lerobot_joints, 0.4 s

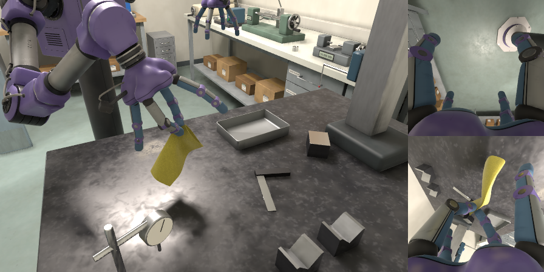R joints 31 37 99 91 -126 -56, 668 -428 192, 44 15 -89, -33 94 -1, 0, tips 0 -11 176, 123 0 175, 0 9 174, -116 0 177. L joints -8 131 121 -78 74 -85, 444 406 243, 0 0 -100, 0 -100 0, 195, tips 0 110 179, 110 0 179, 0 -110 179, -110 0 179. Camera 955 -931 528, -34 78 -53, 92 39 -2
{"right_j1.pos": 31.5, "right_j2.pos": 37.5, "right_j3.pos": 98.8, "right_j4.pos": 91.4, "right_j5.pos": -126.1, "right_j6.pos": -55.6, "right_grip.pos": 0, "right_thumb_x.pos": 0.0, "right_thumb_y.pos": -11.4, "right_thumb_z.pos": 175.8, "right_index_x.pos": 122.6, "right_index_y.pos": 0.0, "right_index_z.pos": 175.0, "right_middle_x.pos": 0.0, "right_middle_y.pos": 8.6, "right_middle_z.pos": 174.0, "right_ring_x.pos": -116.0, "right_ring_y.pos": -0.1, "right_ring_z.pos": 176.7, "left_j1.pos": -8.0, "left_j2.pos": 131.3, "left_j3.pos": 121.2, "left_j4.pos": -77.6, "left_j5.pos": 74.2, "left_j6.pos": -84.7, "left_grip.pos": 100, "left_thumb_x.pos": 0.0, "left_thumb_y.pos": 109.8, "left_thumb_z.pos": 178.8, "left_index_x.pos": 109.9, "left_index_y.pos": 0.0, "left_index_z.pos": 178.8, "left_middle_x.pos": 0.0, "left_middle_y.pos": -109.9, "left_middle_z.pos": 178.8, "left_ring_x.pos": -109.9, "left_ring_y.pos": -0.1, "left_ring_z.pos": 178.8}

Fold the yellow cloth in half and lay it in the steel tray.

{"right_j1.pos": 29.9, "right_j2.pos": 30.1, "right_j3.pos": 103.4, "right_j4.pos": 82.3, "right_j5.pos": -124.3, "right_j6.pos": -51.3, "right_grip.pos": 0, "right_thumb_x.pos": 0.0, "right_thumb_y.pos": -5.5, "right_thumb_z.pos": 172.4, "right_index_x.pos": 129.5, "right_index_y.pos": 0.0, "right_index_z.pos": 170.2, "right_middle_x.pos": -0.1, "right_middle_y.pos": 0.5, "right_middle_z.pos": 169.0, "right_ring_x.pos": -115.8, "right_ring_y.pos": 0.0, "right_ring_z.pos": 176.8, "left_j1.pos": -7.8, "left_j2.pos": 131.0, "left_j3.pos": 121.2, "left_j4.pos": -77.8, "left_j5.pos": 74.3, "left_j6.pos": -84.7, "left_grip.pos": 100, "left_thumb_x.pos": 0.0, "left_thumb_y.pos": 109.8, "left_thumb_z.pos": 178.8, "left_index_x.pos": 109.9, "left_index_y.pos": 0.0, "left_index_z.pos": 178.8, "left_middle_x.pos": 0.0, "left_middle_y.pos": -109.9, "left_middle_z.pos": 178.8, "left_ring_x.pos": -109.9, "left_ring_y.pos": -0.1, "left_ring_z.pos": 178.8}
